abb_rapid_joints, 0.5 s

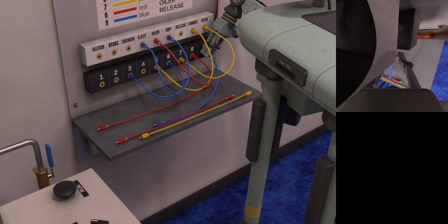R joints 50 88 -69 70 108 -95 9, 831 -64 933, 5 50 -86, 25 -84 -48, 31. Torso joints 618. Base. Camera -605 657 1637, 80 -30 -53, -35 -94 -1
MoveAbsJ [50.3,87.7,-68.9,69.7,107.9,-95.4,9.5], vmax, fine, tool0;
g_MoveTo 30.5;
Set_torso [618.0];
Set_base [0.0,0.0,0.0];

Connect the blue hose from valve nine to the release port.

MoveAbsJ [51.8,90.8,-67.9,68.2,110.6,-98.0,8.5], vmax, fine, tool0;
